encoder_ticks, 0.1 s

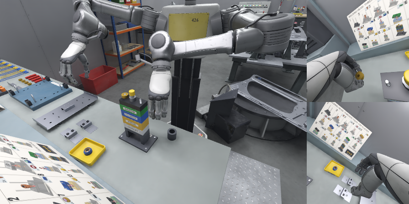R joints 97 92 -104 128 58 -60 83, 605 -403 294, 0 0 -100, 97 -26 0, 46, tips 13 19 134, 25 82 135, 6 82 135, -11 82 131. L joints 87 31 -83 104 52 -88 107, 672 -44 231, 1 -1 -100, -97 -22 0, 21, tips 16 -32 134, 25 -70 135, 7 -69 136, -11 -63 132. Torso joints 830. Base. Camera 1070 83 570, -78 -26 -57, -30 95 -4
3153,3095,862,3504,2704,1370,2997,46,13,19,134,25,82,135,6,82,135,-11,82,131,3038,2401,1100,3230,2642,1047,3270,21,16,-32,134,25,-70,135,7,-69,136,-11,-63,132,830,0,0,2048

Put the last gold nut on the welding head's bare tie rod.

3153,3095,862,3505,2704,1370,2997,46,13,19,134,25,81,135,6,82,135,-11,82,132,3085,2358,1140,3209,2712,948,3330,6,19,-53,127,24,-57,131,7,-60,132,-11,-64,132,830,0,0,2048
